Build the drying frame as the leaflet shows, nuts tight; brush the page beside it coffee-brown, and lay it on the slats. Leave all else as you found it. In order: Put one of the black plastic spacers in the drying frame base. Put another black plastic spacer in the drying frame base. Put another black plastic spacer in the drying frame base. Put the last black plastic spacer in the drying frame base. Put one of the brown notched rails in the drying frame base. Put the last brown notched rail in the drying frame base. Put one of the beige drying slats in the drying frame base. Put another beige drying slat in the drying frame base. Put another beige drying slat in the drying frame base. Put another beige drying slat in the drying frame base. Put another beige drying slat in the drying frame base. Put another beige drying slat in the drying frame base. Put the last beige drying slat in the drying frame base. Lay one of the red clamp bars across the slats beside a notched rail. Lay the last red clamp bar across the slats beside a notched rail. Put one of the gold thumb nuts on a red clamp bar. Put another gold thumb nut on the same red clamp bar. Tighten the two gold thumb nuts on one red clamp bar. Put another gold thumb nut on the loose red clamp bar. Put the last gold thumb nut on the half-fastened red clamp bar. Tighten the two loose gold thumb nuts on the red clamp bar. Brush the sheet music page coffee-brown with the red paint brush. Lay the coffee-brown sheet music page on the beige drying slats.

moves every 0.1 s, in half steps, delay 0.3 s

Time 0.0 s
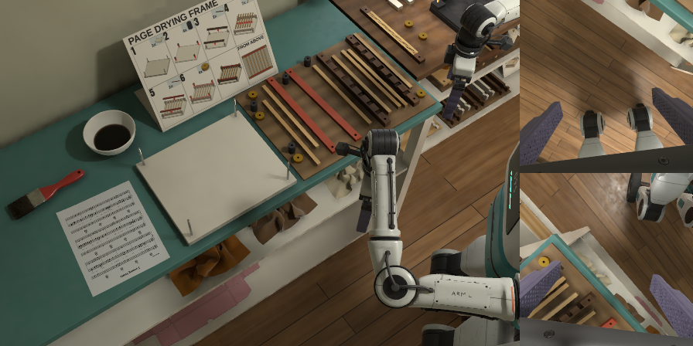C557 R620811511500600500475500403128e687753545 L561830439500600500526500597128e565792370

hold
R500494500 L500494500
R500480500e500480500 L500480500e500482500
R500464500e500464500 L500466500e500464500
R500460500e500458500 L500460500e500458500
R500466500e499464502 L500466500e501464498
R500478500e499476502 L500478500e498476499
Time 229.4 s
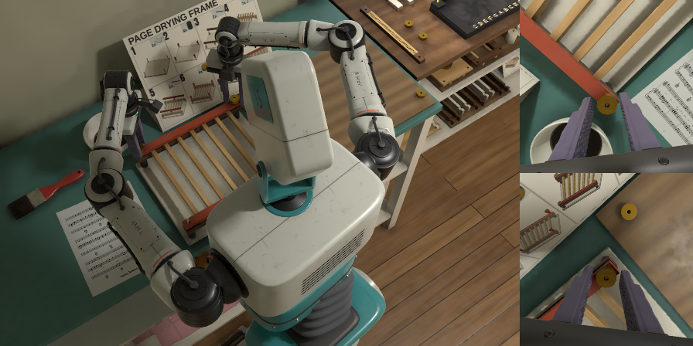C557 R476837532500600501599500484038e548760511 L412837490500600500503500400038e416771414

R500500500501392498500 L500500500500390500500e500496500
R500500500501390498500 L500500500500390500500
R500500500500390500500 L498498499500390500500
R500500500500390500500 L500500500501390498500
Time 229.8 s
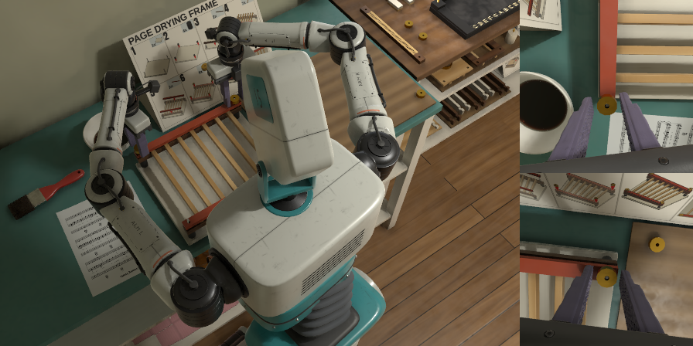C557 R476837532500600501579500561038e548761512 L412837490500600500575500434038e416772415

R500500500500390500500 L500500500500392500500
R500500500499390497500e498498499 L500500500500392500500e500496500
R502500501499392497500 L501500498500390500500
R500500500500392500500 L498500499500390500500
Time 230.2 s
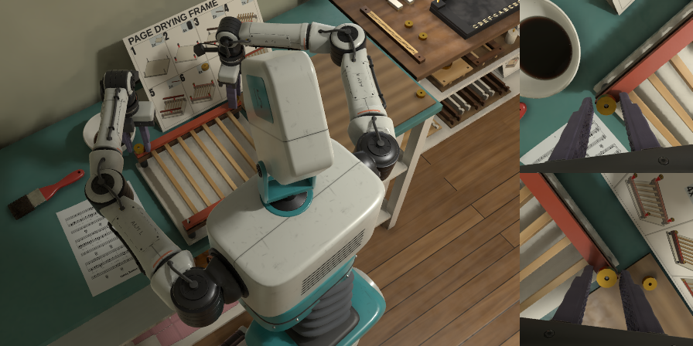C557 R476837532500600501508499600038e548763512 L412836490500600500599500511038e416772414

R500500500500390500500 L500500500501390498500
R500500500500390500500 L502500501501390498500
R500500500501390498500 L500502500500390500500e500496500
R500500500501390498500e500500500 L500502500500392500500
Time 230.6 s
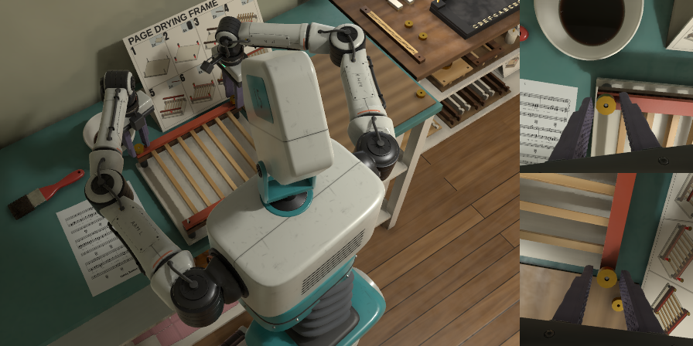C557 R476837532500600501433499574038e548763512 L411836490499600500560500580038e416772415

R500500500500390500500 L500498500500392500500
R500500500500390500500 L500498500500390500500
R500502500501392498500 L500502500500390500500
R499500502501392498500 L500500500500390500500
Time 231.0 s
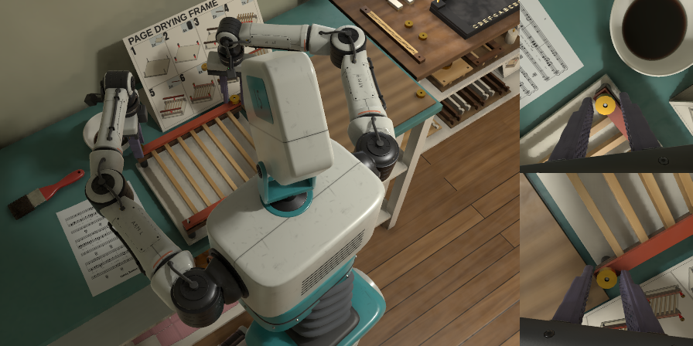C557 R476837532500600501400500500038e549764512 L412837490500600500482500598038e416771415

R500500500499398497500 L500500500500398500500
R500500500498436499500 L500500500500436500500
R500500500500476500500
hold
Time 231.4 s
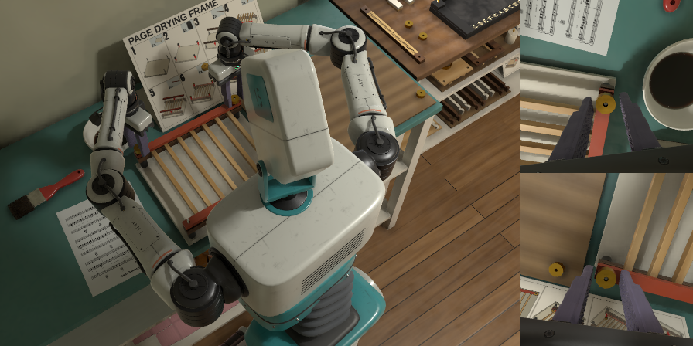C557 R476837532500600501432500427038e549765512 L411836490500600500415500553038e417772415

R500498500500500500477 L500500500502500501477
R500500500500502500500
L500500500
hold
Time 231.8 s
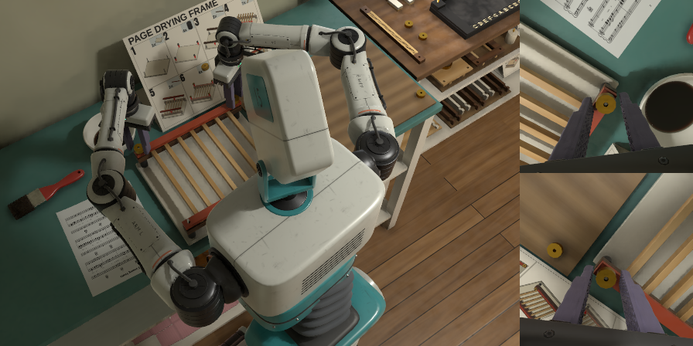C557 R476837532500600501456500410038e548765512 L411837490500600499404500527038e417773415

hold
hold
hold
hold
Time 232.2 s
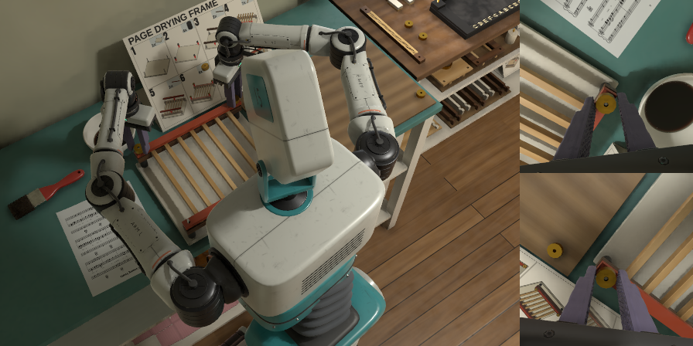C557 R476837532500600501455501411027e548765512 L412837490500600500404500527027e416773415

R500500500500546500500e498490499 L500500500500546500500
R500500500500592500500 L500500500500592500500
R500500500500608500500 L500500500500608500500e499494502
R500500500500608500500 L499500502500610500500
R500500500499610502500 L499500502500610500500
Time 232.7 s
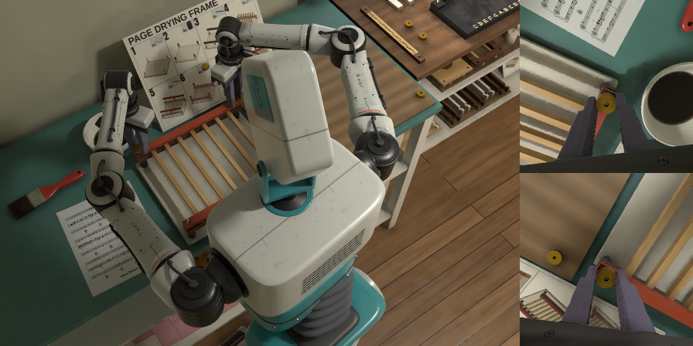C557 R476837532500600501435501424027e548764512 L412837490500600500413500549027e416773414

R500500500501610503500 L499500502500610500500
R500500500500610500500 L499500502500610500500e501492503
R500498500499610502500 L499500502500608500500
R500498500499610502500 L498500503500608500500
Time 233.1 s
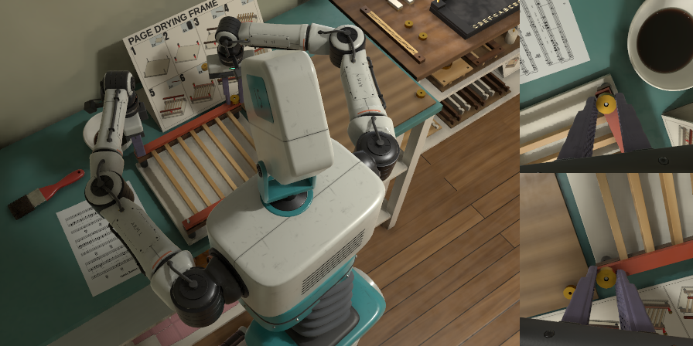C557 R476837532500600501400500495027e548764512 L412837489500600500476500597027e416773414

R500498500500610500500e501490498 L498498503500610500500
R500498500500610500500 L498498503502610501500
R501498498500608500500 L499498504502610501500
R501498498502608501500 L499498504502610501500
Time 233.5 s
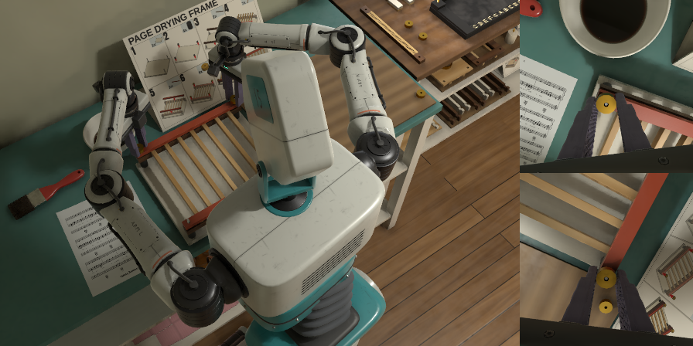C557 R476837532500600501429500570027e548764512 L412837489501600500555500583027e416772414

R501498498502610501500 L502498501500610500500e499490497
R501498498499610502500e500494500 L502498501502610501500
R501498498499610502500 L500498500500610500500
R501498498500610500500 L500498500500610500500
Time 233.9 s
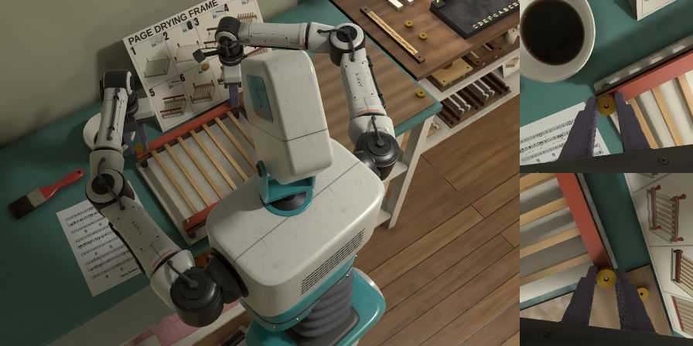C557 R476837532500600501503499600027e548762512 L411837490500600500599500516025e416772415

R500498500500610500500 L500498500500608500500
R500498500500610500500 L500498500500608500500
R500498500500610500500 L499498502500610500500
R500498500500610500500e498492499 L499498502500610500500
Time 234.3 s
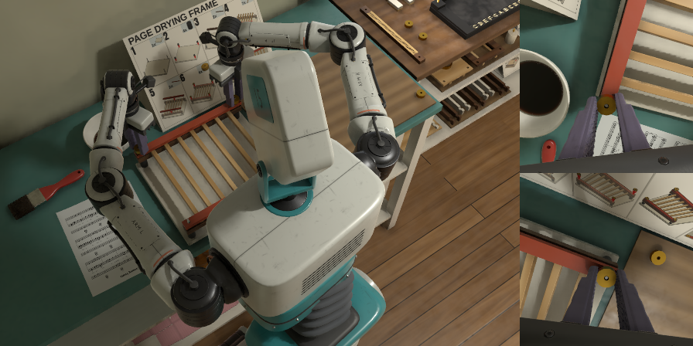C557 R476837532500600500575500566025e548761512 L412837490500600500579500438025e416771415

R500498500502610501500 L499498502500610500500
R500498500502610501500 L499498502500610500500
R500498500499602502500 L498498503500602500500e501494498
R500498500499564502500 L498498503500564500500
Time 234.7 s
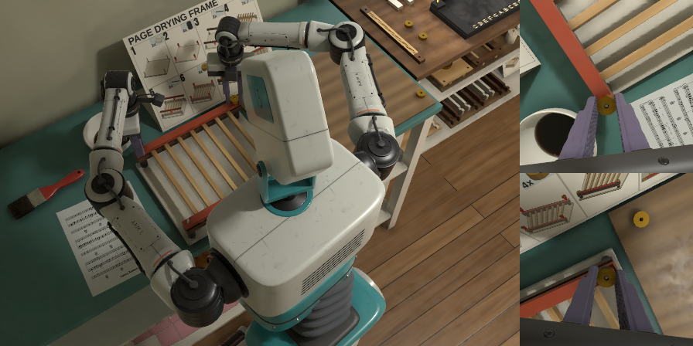C557 R476837532500600500599500489025e548761511 L412837489500600500508500400025e416771414

hold
hold
L498498503502500501500
hold
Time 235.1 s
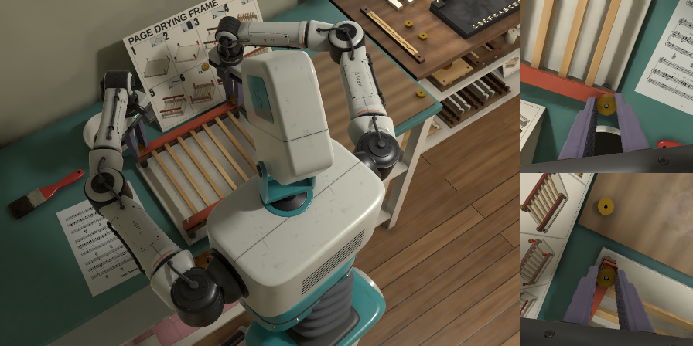C557 R476837532500600500576500435025e547760511 L412837489500600500451500413025e416771414

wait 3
R501498498
hold
hold
R501498498500546500500e501490498 L498498503502544501500
R501498498500584500500 L498498503502582501500
R501498498500562500500 L498498503500562500500
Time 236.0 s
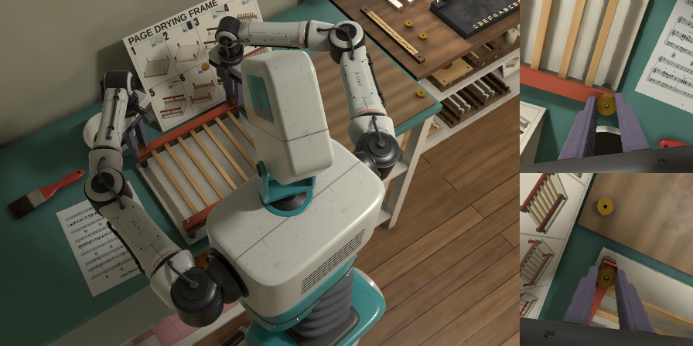C557 R476837532500600500576500435025e548760511 L412837489500600500450500413025e416771414

R501498498500524500500
hold
L499498504502500501500
hold
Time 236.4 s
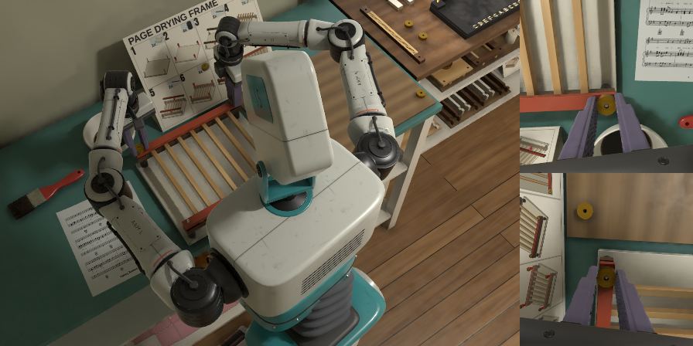C557 R476837532500600500546500411025e547759511 L412837489500600499421500439025e416771415

hold
R501496498500522500500 L499498504502520501500
R501496498502546501500 L499498504502542501500
R501496498502556501500 L498498503503552499500
R501496498500552500515 L498498503503548499515
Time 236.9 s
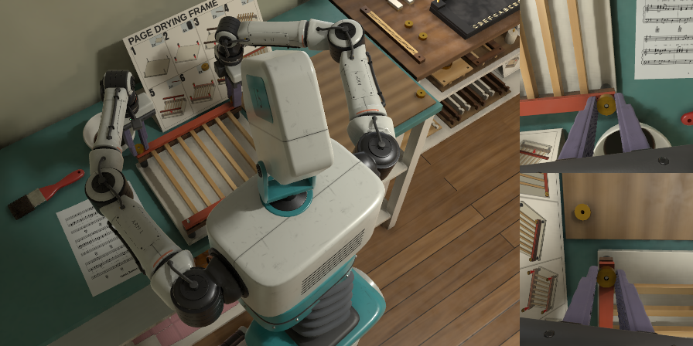C557 R476837532500600500544500410025e547759511 L412837489500600499420500440025e416771415

R501496498500532500513 L499498504502530501513
R501496498500512500500
hold
hold
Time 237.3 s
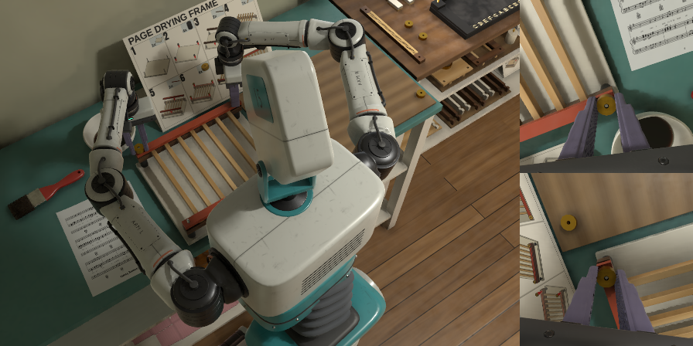C557 R476837532500600501509501400025e547758511 L412837489500600499404500471025e416771415

R501500498 L500500500
R500502500500492500500 L500502500500492500500
R500502500500454500500 L500500500500454500500e498492496
R500502500500414500500e500500500 L501500498500414500500
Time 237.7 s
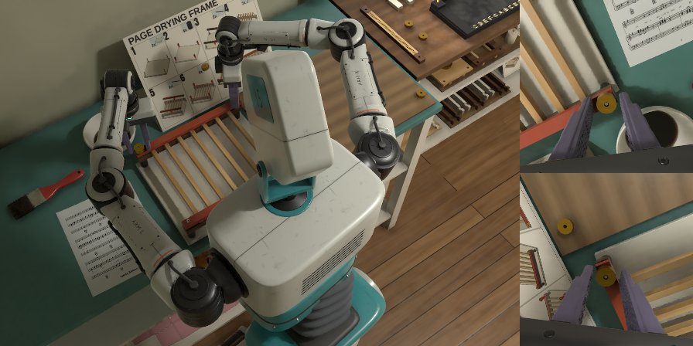C557 R476836532500600501504501400038e548758511 L412836490500600500403500475038e416771415

R500500500500396500500 L498500499500394500500
R500498500500392500500 L500500500501390498500
R503502499501390498500 L500500500500390500500
R500500500501390498500 L500500500500390500500
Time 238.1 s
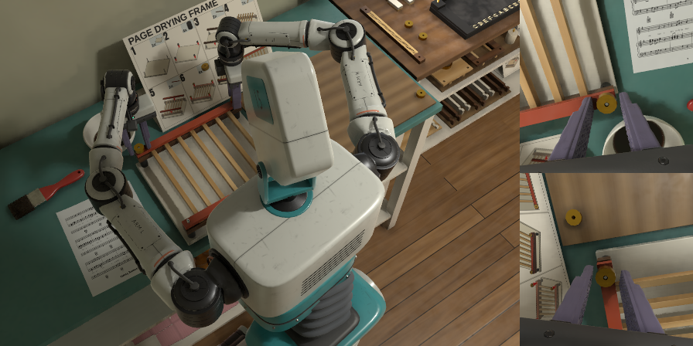C557 R476837532500600501537501407038e548759511 L412836490499600500417500445038e416770415

R500500500501390498500 L501502498500390500500
R498500499500390500500 L498500499500390500500
R500500500500390500500 L500500500500390500500e500498500
R499500502500390500500 L502500501500392500500
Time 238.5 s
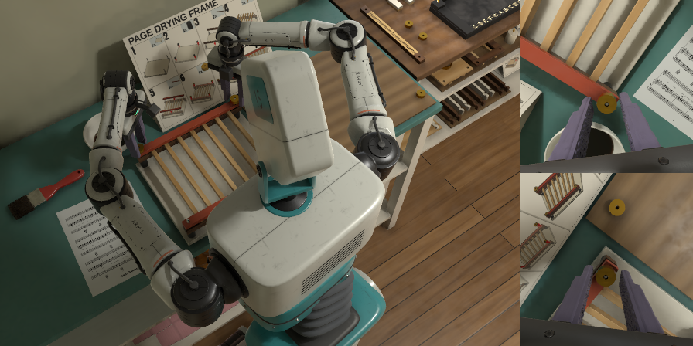C557 R476837532500600501593500463038e548760511 L412836490500600500484500401038e416771415

R499500502500390500500 L500498500500392500500
R500500500501390498500e500500500 L500500500500390500500
R501500498501392498500 L500500500500390500500
R498500499500392500500 L500500500500390500500e499496497
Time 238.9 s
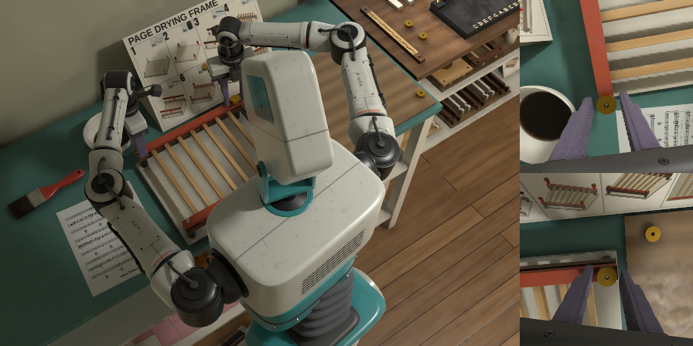C557 R476837532500600501590500544038e548761512 L412836490500600500562500421038e416771414

R500502500498390499500 L500500500500390500500
R502500501500390500500e502502501 L500500500500390500500
R500498500500390500500 L500500500501390498500
R500500500501390498500 L500500500501390498500
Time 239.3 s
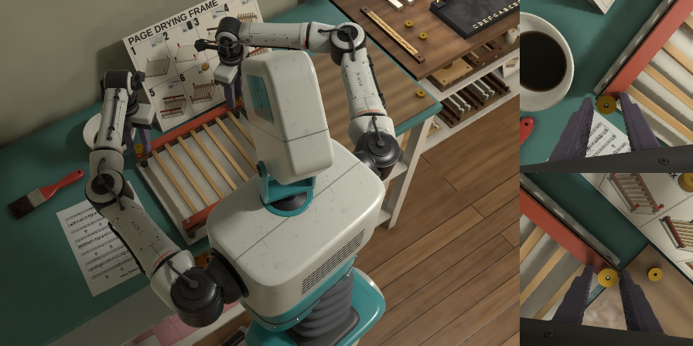C557 R476837532500600501529499596038e548762512 L412837490500600500600500492038e416771415

R500500500501390498500 L500500500500392500500
R500500500500390500500 L500500500500392500500
R500500500498392499500 L501500498500390500500e498496499
R500500500499392497500 L500500500500390500500
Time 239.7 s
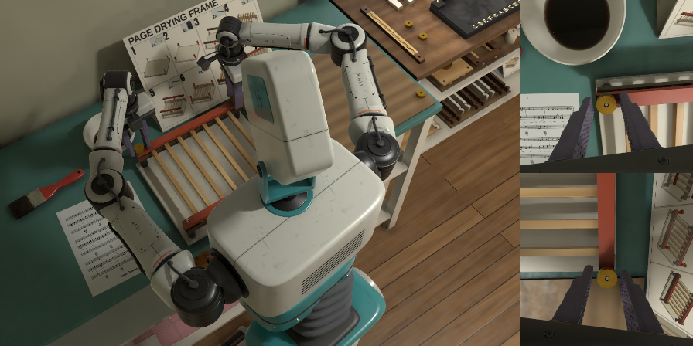C557 R476837532500600501449499586038e548763512 L411836490500600500573500568038e416772414

R500500500501390498500e498494499 L500500500500390500500
R500500500500390500500 L500500500501390498500
R500498500500390500500 L500500500501390498500
R500500500500390500500 L500500500500390500500e500496500
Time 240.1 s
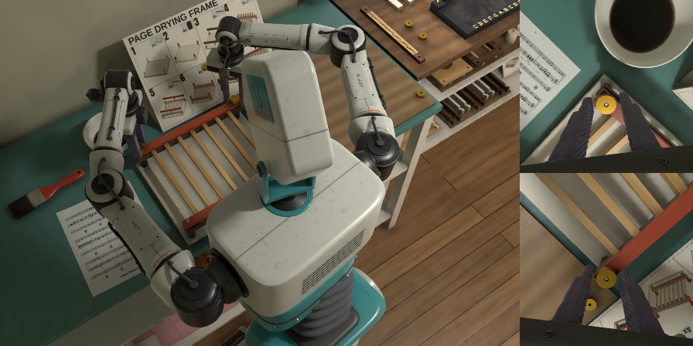C557 R476837532500600500402500522038e548764512 L411836490499600500500500600038e416772415

R500502500501390498500 L500500500500392500500
R500500500501398498500 L500500500500398500500
R500500500500436500500 L498502499500436500500
R500500500500478500500 L500500500500478500500
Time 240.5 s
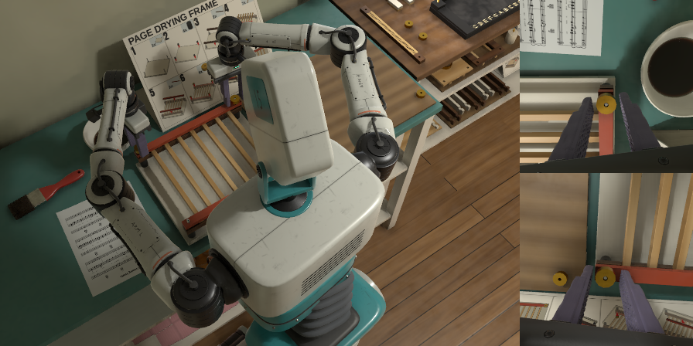C557 R476837532500600501418500442038e549764512 L412837490500600500426500568038e416772415

hold
R500500500500500500477 L500500500500500500477
hold
hold
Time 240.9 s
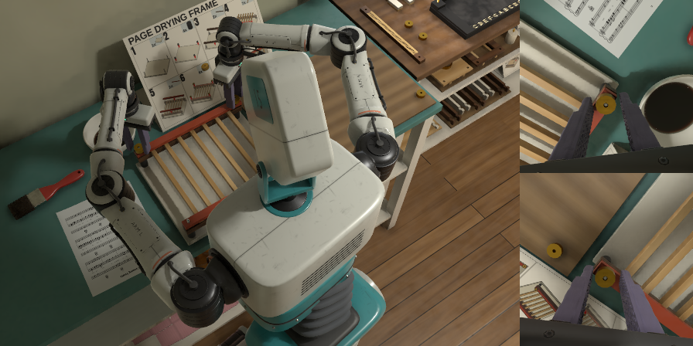C557 R476837532500600501455500411038e549765512 L411836490500600500403500525038e416773415

hold
hold
hold
R499500497500508500500 L500500500500508500500
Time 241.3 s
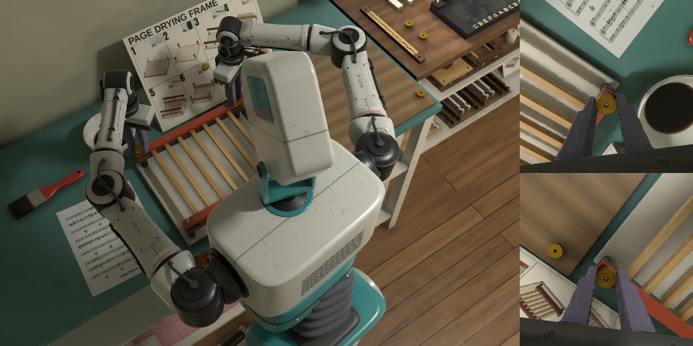C557 R476837532500600501455501411027e549765512 L412837490500600500403500525027e416773415

R499500497500546500500 L500500500500546500500
R499500497500588500500 L500500500500588500500
R498500499500608500500 L500500500500608500500e500496500
R498500499499612502500 L500500500500610500500
R498500499499612502500 L500500500500610500500
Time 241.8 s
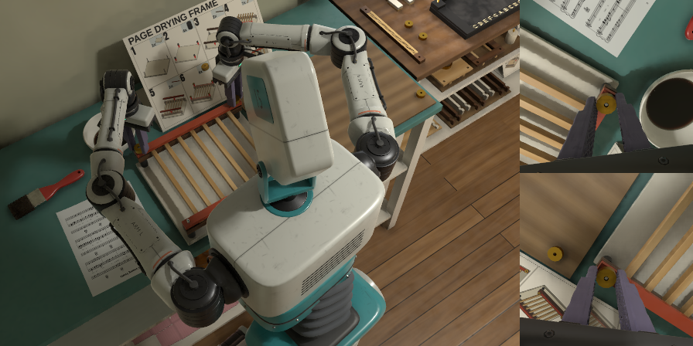C557 R476837532500600501443501418027e549765512 L412837490500600500408500539027e416773415

R498498499499610502500e498490499 L500500500500610500500
R498498499499610502500 L500500500500610500500e498492499
R498498499499610502500 L500500500500612500500
R500498500502610501500 L500500500500612500500
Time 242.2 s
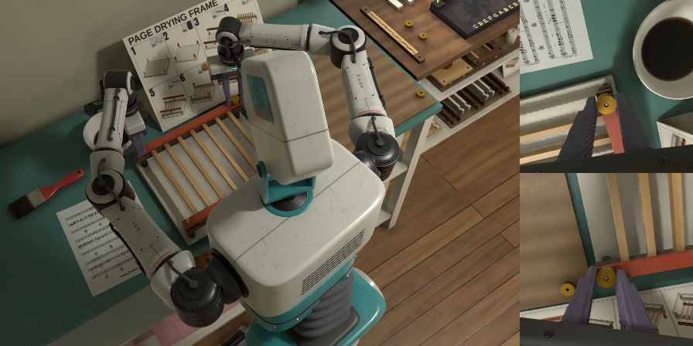C557 R476837532500600501401500486027e548764512 L412837490500600500465500594027e416773415

R500500500502604501500 L500500500500604500500
R501500498499566502500 L500500500500564500500
L500500500500522500500
hold
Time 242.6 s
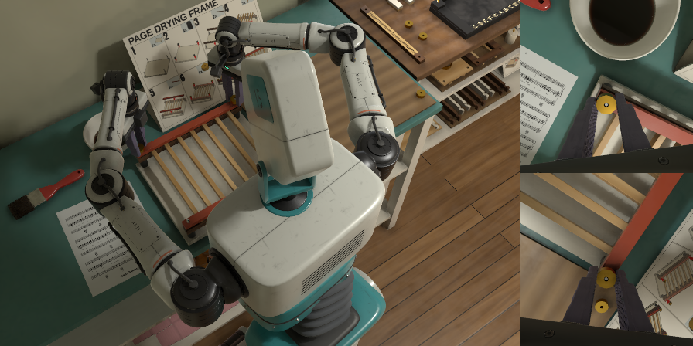C557 R476837532500600501422500563025e548762512 L412837490500600500546500589027e416772415

R501500498500500500500 L500500500500500500500
hold
hold
R501500498500546500500 L500500500500544500500
R501500498500592500500 L500500500500592500500e500496500
